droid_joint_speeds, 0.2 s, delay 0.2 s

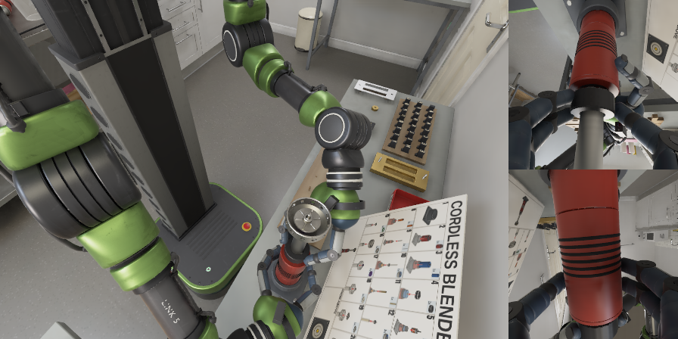R joints 13 22 28 -89 80 -45, 478 -81 899, -32 94 -14, -95 -32 -1, 53, tips 0 -35 145, 12 35 146, -12 35 146. L joints -21 0 95 31 -49 -168, 477 -71 956, -14 -62 -77, 98 -22 0, 40, tips 0 29 145, 12 -28 146, -12 -28 147. Torso joints 772. Base. Camera 521 -265 1434, -38 47 -79, 78 63 0

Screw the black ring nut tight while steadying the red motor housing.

[0.00, 0.00, -0.01, 0.00, 0.00, 0.00, 0.70, 0.000, 0.000, 0.000, 0.000, 0.000, 0.000, 0.000, 0.000, 0.000, -0.38, -0.28, 0.27, -1.65, 0.31, 2.07, 0.62, 0.000, 0.016, 0.001, 0.000, -0.016, 0.000, 0.000, -0.016, 0.001, 0.000, 0.000, 0.000, 0.00]
